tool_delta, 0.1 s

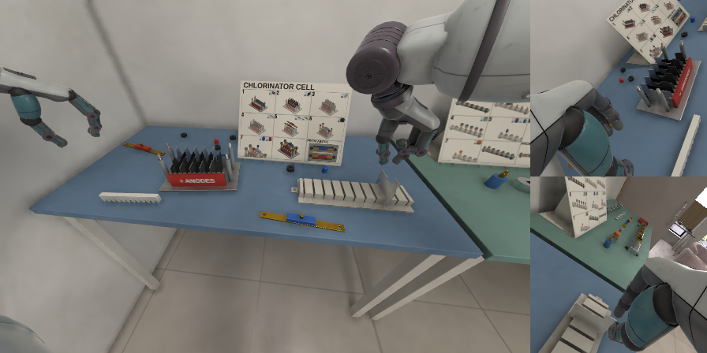R 325 259 375, 7 100 0, 99 -7 -8, 2, tips 22 42 153, 24 74 155, 9 55 93. L -506 223 434, 0 100 0, -60 0 -80, 50, tips 22 -23 153, 30 -93 154, 6 -93 154. Camera 428, 0 65 76, 100 0 0

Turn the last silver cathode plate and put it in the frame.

R493527507500498518500t500500500i500500500m500500499 L500500500500500500501t500500500i500501500m500500500
